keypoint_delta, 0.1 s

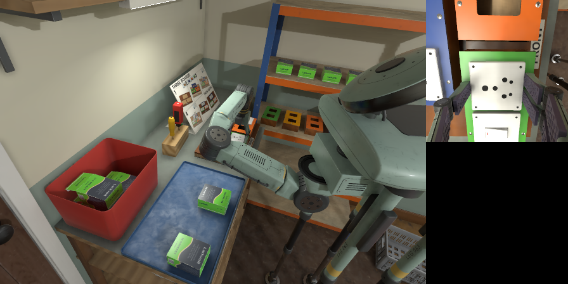R 169 703 986, 0 100 0, 94 0 -34, 74. Base. Camera 788, 4 60 80, 100 -6 0

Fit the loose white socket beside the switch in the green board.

R500501500480500507520500493 B500500500
